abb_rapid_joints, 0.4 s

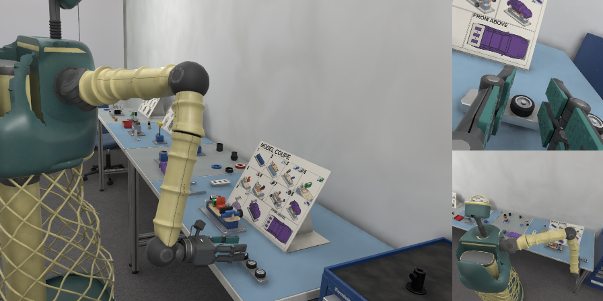R joints 138 70 -68 98 -64 98 14, 242 -950 900, 95 -28 -16, -28 -96 0, 38. Torso joints 757. Base. Camera -467 -1650 1472, 65 71 -26, 74 -67 6
MoveAbsJ [137.6,69.9,-67.9,97.6,-63.8,97.7,13.9], vmax, fine, tool0;
g_MoveTo 37.7;
Set_torso [757.4];
Set_base [0.0,0.0,0.0];

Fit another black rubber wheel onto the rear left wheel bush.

MoveAbsJ [137.5,70.3,-66.9,96.2,-64.6,96.4,14.9], vmax, fine, tool0;
Set_base [0.0,0.1,0.0];
